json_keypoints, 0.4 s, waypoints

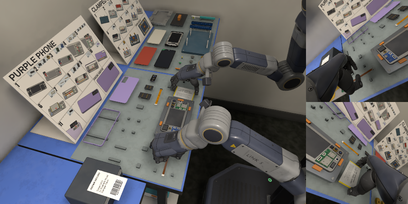R 441 -158 15, 1 -14 -99, 100 -5 2, 78, tips 15 -1 125, 24 92 126, 6 92 125, -10 40 63, -21 39 57. L 431 181 34, 0 0 -100, -100 -2 0, 7, tips 18 -31 106, 18 -62 108, 6 -44 74, -10 -40 66, -21 -39 60. Base. Camera 346 537 636, 23 -67 -71, -95 -30 -3
{"right": {"points": [439.7, -141.3, 133.7, 392.5, -155.6, 13.9, 489.9, -160.8, 15.9], "thumb": [14.7, -0.5, 124.9], "index": [23.6, 92.2, 126.2], "middle": [6.2, 91.9, 125.3], "ring": [-9.7, 40.0, 63.1], "little": [-20.9, 39.3, 56.6]}, "left": {"points": [431.1, 181.0, 153.7, 418.0, 181.0, 33.7, 444.6, 181.5, 33.8], "thumb": [17.7, -31.3, 106.2], "index": [18.1, -62.3, 108.0], "middle": [6.3, -43.5, 74.3], "ring": [-9.6, -40.0, 66.4], "little": [-20.7, -38.9, 59.7]}, "base": [0.0, 0.0, 0.000]}

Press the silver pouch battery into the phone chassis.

{"right": {"points": [440.2, -141.7, 139.7, 401.1, -156.5, 20.0, 483.1, -160.9, 21.9], "thumb": [15.7, 15.9, 126.1], "index": [23.5, 86.1, 126.8], "middle": [6.1, 82.9, 124.3], "ring": [-9.7, 40.0, 58.1], "little": [-20.6, 40.0, 52.8]}, "left": {"points": [431.4, 180.9, 153.7, 418.4, 180.9, 33.7, 444.7, 181.5, 33.7], "thumb": [17.7, -31.6, 106.2], "index": [18.0, -62.4, 108.1], "middle": [6.2, -43.6, 74.9], "ring": [-9.6, -40.0, 66.6], "little": [-21.4, -38.9, 59.8]}, "base": [0.1, 0.1, 0.000]}
